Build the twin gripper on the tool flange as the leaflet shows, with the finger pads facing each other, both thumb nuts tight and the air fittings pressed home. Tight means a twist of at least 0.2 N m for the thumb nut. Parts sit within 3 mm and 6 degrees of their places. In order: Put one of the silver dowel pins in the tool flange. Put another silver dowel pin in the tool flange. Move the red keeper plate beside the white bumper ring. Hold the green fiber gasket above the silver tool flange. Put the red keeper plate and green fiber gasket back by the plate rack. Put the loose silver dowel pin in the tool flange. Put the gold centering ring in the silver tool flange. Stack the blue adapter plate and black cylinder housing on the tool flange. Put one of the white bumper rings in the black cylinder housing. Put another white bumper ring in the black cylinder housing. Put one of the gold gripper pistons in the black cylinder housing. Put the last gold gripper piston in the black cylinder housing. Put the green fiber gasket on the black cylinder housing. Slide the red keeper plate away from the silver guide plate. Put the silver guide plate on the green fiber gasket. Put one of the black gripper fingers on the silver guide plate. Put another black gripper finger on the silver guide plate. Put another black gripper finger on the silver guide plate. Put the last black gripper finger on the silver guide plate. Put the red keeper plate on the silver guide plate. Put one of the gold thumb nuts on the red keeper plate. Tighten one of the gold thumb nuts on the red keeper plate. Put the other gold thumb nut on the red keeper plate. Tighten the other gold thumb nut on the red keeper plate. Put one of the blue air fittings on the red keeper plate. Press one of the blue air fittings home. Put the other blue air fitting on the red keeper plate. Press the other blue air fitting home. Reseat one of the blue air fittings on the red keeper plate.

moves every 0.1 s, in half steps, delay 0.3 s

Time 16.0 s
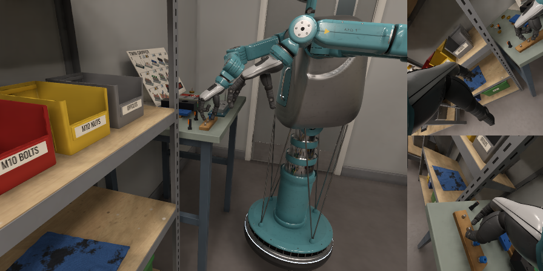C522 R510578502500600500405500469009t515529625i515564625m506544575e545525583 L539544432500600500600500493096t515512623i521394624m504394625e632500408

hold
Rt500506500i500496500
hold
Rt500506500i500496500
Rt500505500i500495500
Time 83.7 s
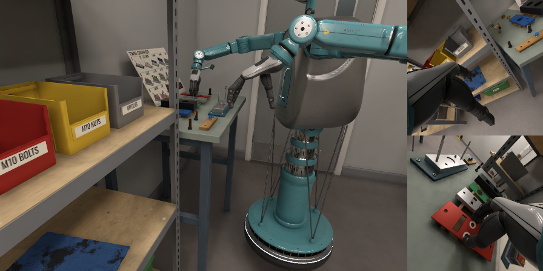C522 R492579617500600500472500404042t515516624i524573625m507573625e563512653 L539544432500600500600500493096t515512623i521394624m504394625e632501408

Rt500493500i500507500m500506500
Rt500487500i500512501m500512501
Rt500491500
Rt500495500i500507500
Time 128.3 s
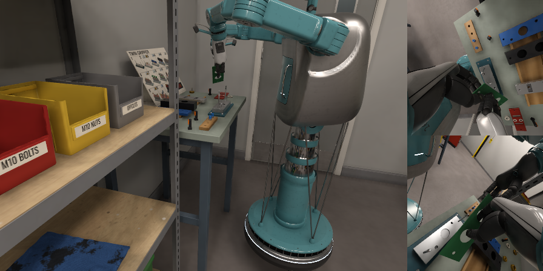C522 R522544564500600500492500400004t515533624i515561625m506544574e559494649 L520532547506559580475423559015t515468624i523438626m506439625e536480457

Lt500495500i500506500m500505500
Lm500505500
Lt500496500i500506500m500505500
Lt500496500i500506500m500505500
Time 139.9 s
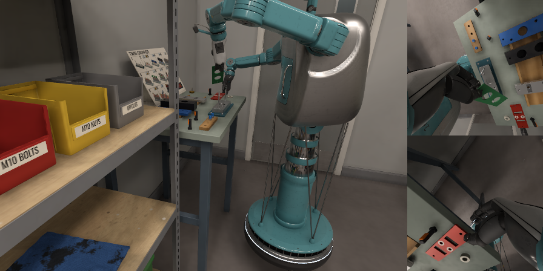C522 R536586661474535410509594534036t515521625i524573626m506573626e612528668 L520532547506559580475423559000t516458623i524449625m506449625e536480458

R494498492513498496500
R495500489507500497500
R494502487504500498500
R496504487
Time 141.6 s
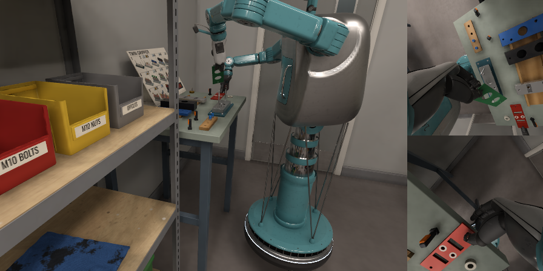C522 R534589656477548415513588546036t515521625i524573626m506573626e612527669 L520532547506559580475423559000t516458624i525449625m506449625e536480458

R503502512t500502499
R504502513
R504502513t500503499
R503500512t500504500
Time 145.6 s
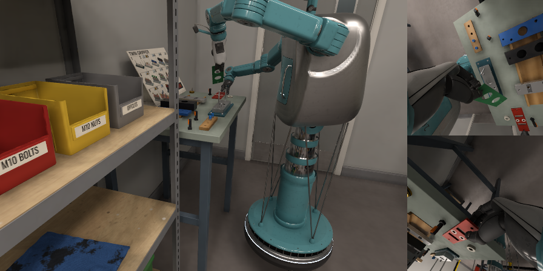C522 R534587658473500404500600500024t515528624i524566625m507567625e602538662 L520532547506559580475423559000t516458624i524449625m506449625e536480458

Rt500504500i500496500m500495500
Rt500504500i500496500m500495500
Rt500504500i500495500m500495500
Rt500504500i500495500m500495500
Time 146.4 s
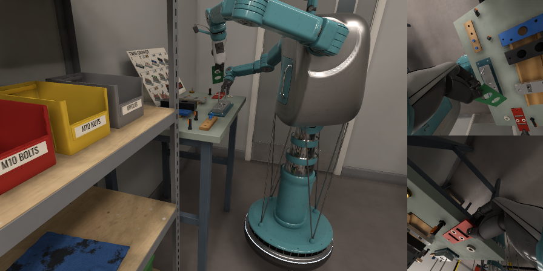C522 R534587659473500404500600500005t515536625i524557625m507555626e602538662 L520532547506559581475423559000t516458624i524449625m506449625e536480458

Rt503529488i498490495m499489493
Rt505537481i496485492m498484490
Rt505534482
Ri496484492m497483490
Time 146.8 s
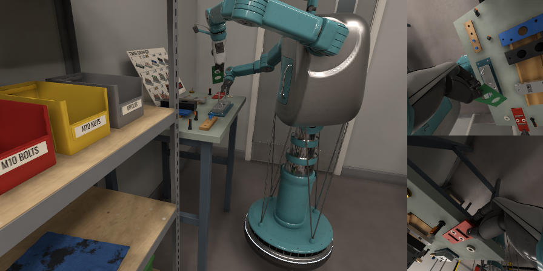C522 R534587659473500404500600501002t515536624i524553626m507553626e602538662 L520532547506559580475423559000t516458624i524449625m506449625e536480458

R502502499499500498500t504532484i498483492
hold
R500500500
R500498500t504533483i493487494m498483490
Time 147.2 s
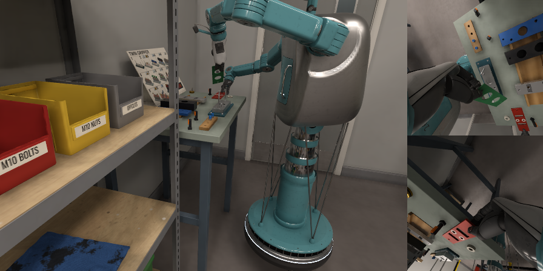C522 R534587659473500404499600500000t515540623i519553625m507553625e602538662 L520532547506559581475423559000t516458624i524449625m506449625e536480458

R500494500
R500490500
R498486501i496484492
R498484501
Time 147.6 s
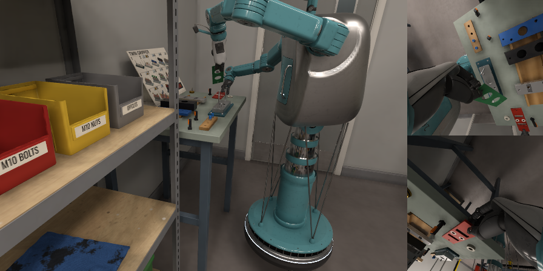C522 R534587659473500404500600500000t515539624i527551624m507553625e602538662 L520532547506559581475423559000t516458624i524449625m506449625e536480458

R500484500i500482491
R502486499
R499484498502500499500t500531483
R499476498506500499500
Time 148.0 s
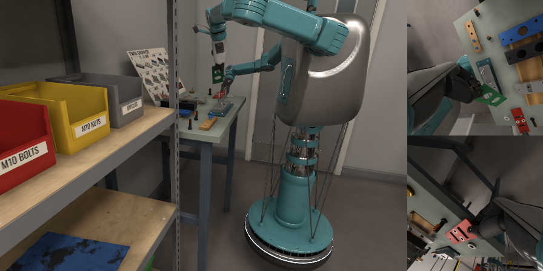C522 R534584659473500404500600500000t517541624i517553624m506551625e603537663 L520532547506559581475423559000t516458624i524449625m506449625e536480458

R498470496513500498500
R498468496513500496500t498531483
R498468496513500496500e519464517
R498468496513500496500
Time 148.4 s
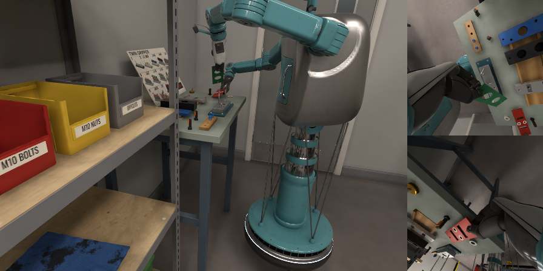C522 R534580659473504404501600504000t519541624i518552624m506551625e608534665 L520532547506559581475423559000t516458624i524449625m506449624e536480458

R500466496513500496500t497531484i502483492 Lt507469483i493521489m498515491
R499468494513500496500
R499466494514500498500t496530484
R500466496514500498500t495531483i500484492
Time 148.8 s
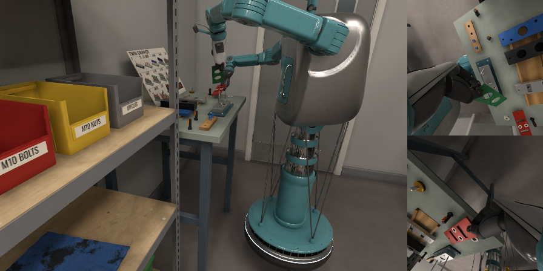C522 R534574658473515405504599514000t518541624i518552624m506551625e611528668 L520532547506559581475423558000t516458624i524449625m506449624e536479458

R500466496513498496500
R498468496513498496500i499485493
R498468496513500496500i498487494
R498468496513500496500
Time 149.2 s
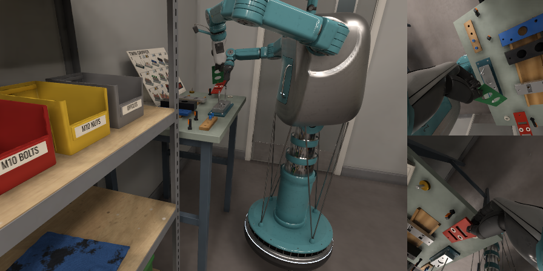C522 R534567657474526407507597525000t518541624i521552624m507551625e614520671 L520532547506559581475423559000t516458623i524449625m507449625e536479458

R497468495513500496500
R500474496512500497500
R501480497508500498500t496532483i496489495
R499490498
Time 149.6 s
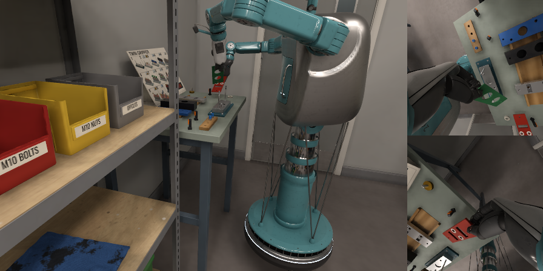C522 R533561656475537410510593536000t517540624i524553625m507552625e614513673 L520532547506559580475423559000t516458623i524449625m507449625e536479458

hold
R500500500t497531483i497487494
hold
hold
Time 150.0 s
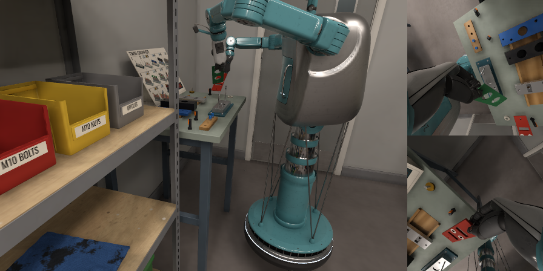C522 R533557655476544413511590542000t516540624i523553625m507552625e614508674 L520532547506559581475423559000t516458623i524449625m507449625e536479458

hold
B494501500
B484501500
B473500500
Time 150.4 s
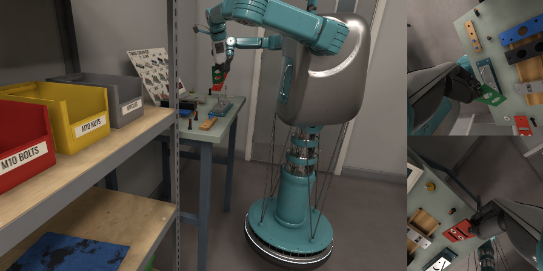C522 R533557655476543413511590542000t515541624i523553625m507552625e614509674 L520532547506559580475423559000t516458623i524449625m507449625e536479458

B463499500
B455500500
B448500500
B442500500
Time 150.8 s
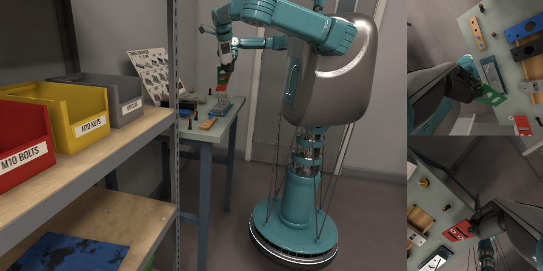C522 R542557654476543413512590542000t515541624i523553625m507552625e621509673 L528532546506559581475423558000t516458623i524449625m507449625e543479457

B438500500
B436500500
B436500500
B439500499
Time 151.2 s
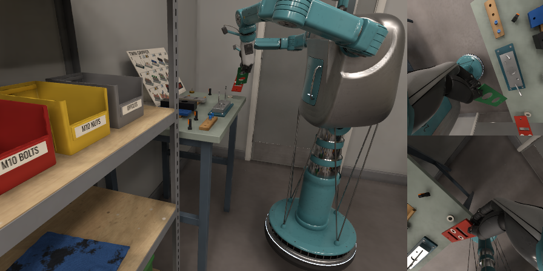C522 R566557653476543413511590542000t515541624i523553625m507552625e644509671 L553532545506559581475423559000t516458623i524449625m507449625e565479455

B443500499
B449500500
B456500500
Rt497531484m498482489 B465500500
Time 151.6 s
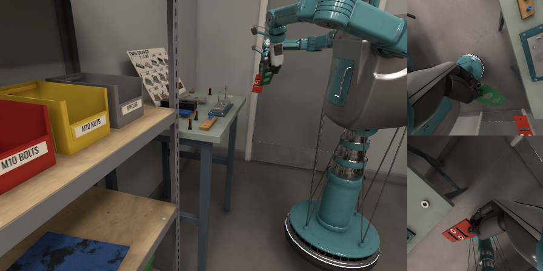C522 R595557650476543413511590542000t515541624i523553625m507552625e673509669 L581532543506559581475423559000t516458623i524449625m507449625e594479453

B475500500
B485500500
hold
hold
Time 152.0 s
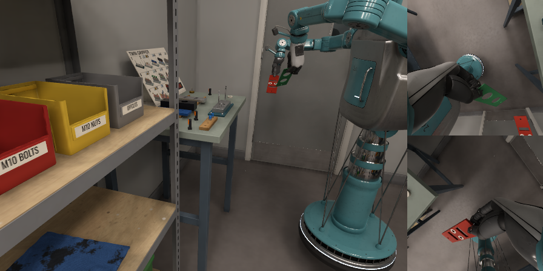C522 R615557649476543413511590542000t515541624i523553625m506552625e695509667 L601532541506559581475423559000t516458623i524449625m507449625e617479451

B500500500
hold
L502502504500502500500
L497510508498506501500e494514510
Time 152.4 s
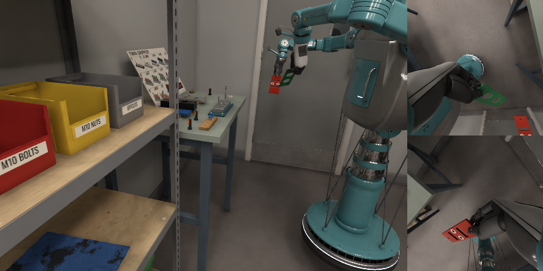C522 R615557649476543413512590542000t515540624i523553625m506552625e697509667 L601532541506559580475423559000t516458623i524449625m507449625e618479451

L494518512498510501500
L493522519499512503500e488532521
L493528523497514504500e485544529
L491536527497516504500e484554536
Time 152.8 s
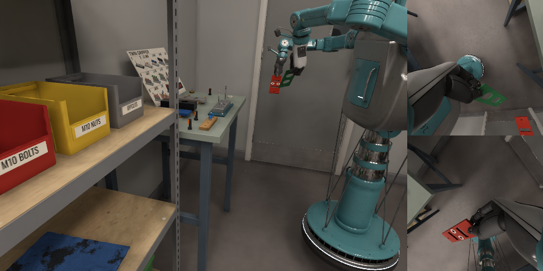C522 R616557649476543413512590542000t515540624i523553625m506552625e697509667 L602534542509560580477423560000t516458623i524449625m507449625e617481452

L486544531497518504500e485562543
L482550533496518506500e489570547
L481558534495518507500e494578552
L479566530495516509500e500586551
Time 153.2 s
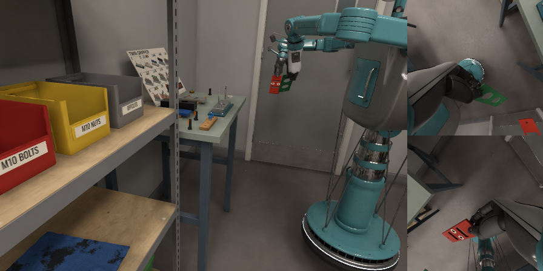C522 R616557649476543413511590542000t515540624i523553625m506552625e697509667 L599542548518562577487424564000t516458623i524449625m507449625e614493461

L475576523495512509500e509594547
L473584513495508509500e519598540
L473594500495502509500e527602529
L476604487495498509500e536604516
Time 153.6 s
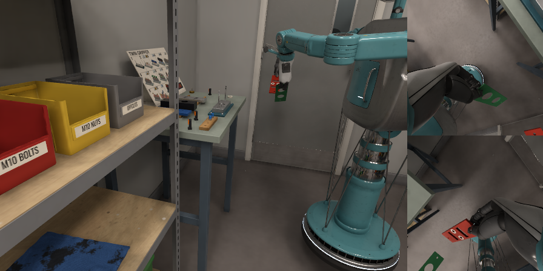C522 R616557649476543413511590542000t515540624i523553625m506552625e697509667 L596554554523565572499426567000t516458623i524449625m507449625e613506470

L481610474495496509500e546604504
L489614459495494509500e556602496
L500616449495492509500e564598485
L508616443497492508500e572592479
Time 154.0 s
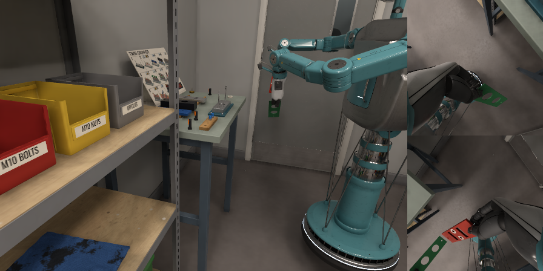C522 R616557649476543413511590542000t515540624i523553625m506552625e697509667 L590575553521569569504429570000t516458623i524449625m507449624e619528476

L518614436497492508500e579586475
L527610432495494509500e585578473
L535606430497494508500e586568472
L541600429496494506500e588558471
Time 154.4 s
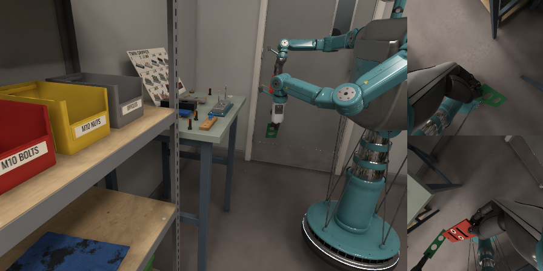C522 R616557649476543413511590542000t515540624i523553625m506552625e697509667 L591600542515571568504431572000t516458623i524450625m507449624e632549474

L549592430496496506500e587550474
L552582433495498504500e585540474
L554574436497498504500e583532478
L554566441497498504500e578524478
